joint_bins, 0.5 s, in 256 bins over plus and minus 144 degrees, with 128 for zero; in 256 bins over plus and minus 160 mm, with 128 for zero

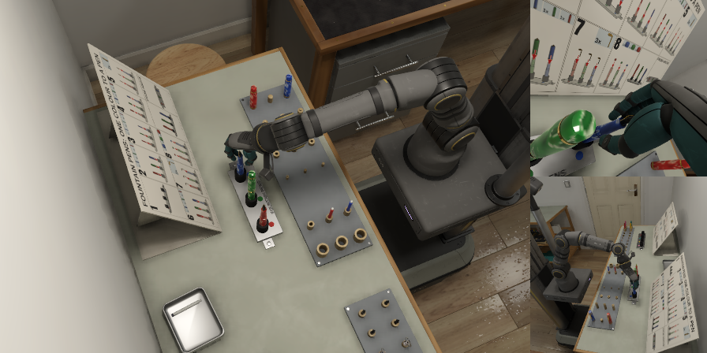R joints -5 19 -10 85 -28 54 59, 560 -93 962, 0 1 -100, 63 -77 -1, 21, tips 13 22 104, 18 56 106, 3 56 105. Torso joints 432. Base. Camera 776 476 2148, -19 -39 -90, -92 38 3

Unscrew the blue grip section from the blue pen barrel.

127 143 124 105 132 153 148 68 128 128 128 128 128 128 128 128 128 128 128 128 128
